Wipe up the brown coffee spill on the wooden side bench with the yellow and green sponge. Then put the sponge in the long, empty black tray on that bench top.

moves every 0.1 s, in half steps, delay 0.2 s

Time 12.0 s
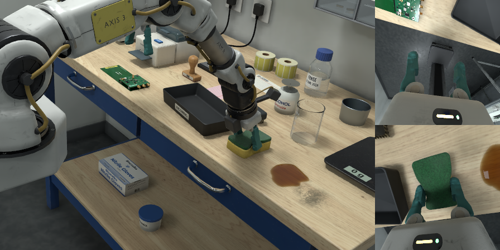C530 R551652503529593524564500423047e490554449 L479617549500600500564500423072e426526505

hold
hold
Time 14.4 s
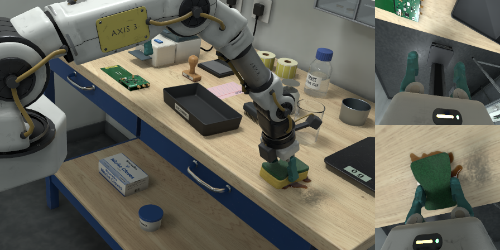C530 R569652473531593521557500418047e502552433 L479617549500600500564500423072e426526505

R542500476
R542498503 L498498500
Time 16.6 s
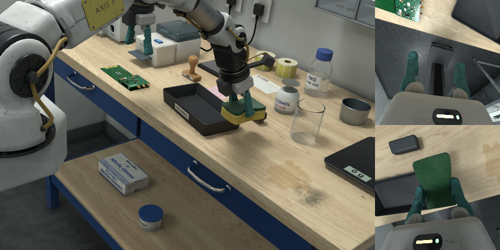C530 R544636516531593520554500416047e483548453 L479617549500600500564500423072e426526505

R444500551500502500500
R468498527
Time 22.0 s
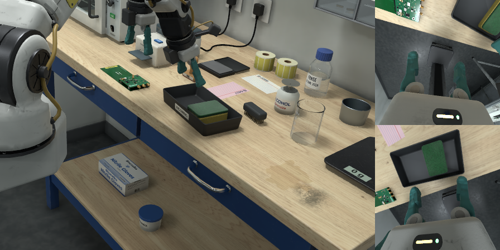C530 R515624528532593519552499415072e462538459 L479617549500600500564500423072e426526505

hold
hold
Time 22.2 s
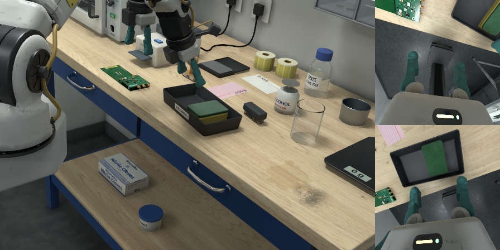C530 R515624528532593519552499415072e462538459 L479617549500600500564500423072e426526505

done
